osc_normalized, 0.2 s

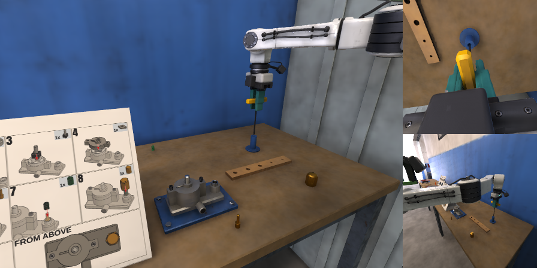R 986 -61 181, 0 0 -100, 100 10 0, 20. Base. Camera 356 364 364, 88 -29 -37, -31 -95 -2

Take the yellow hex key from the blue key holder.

[-0.014, 0.015, 0.086, 0.000, -0.001, 0.080, 1.00, 0.000, 0.000, 0.000]
